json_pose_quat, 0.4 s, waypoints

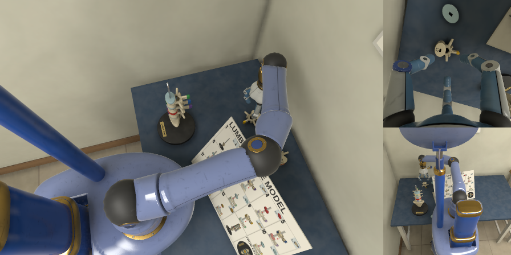R 548 284 111, -2 0 -100, -100 1 2, 57, tips 0 -36 147, 31 18 146, -32 19 146. Base. Camera 208 -142 1001, 8 41 -91, 97 -25 -3
{"arm": {"position": [0.548, 0.284, 0.111], "rotation": [0.007, 0.704, -0.710, -0.006], "gripper": 0.057, "thumb": [0.000, -0.036, 0.147], "index": [0.031, 0.018, 0.146], "middle": [-0.032, 0.019, 0.146]}, "base": [0.000, 0.000, 0.000]}

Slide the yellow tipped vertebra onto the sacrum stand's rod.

{"arm": {"position": [0.573, 0.288, 0.059], "rotation": [0.001, 0.787, -0.616, 0.000], "thumb": [0.000, -0.037, 0.146], "index": [0.031, 0.019, 0.146]}}
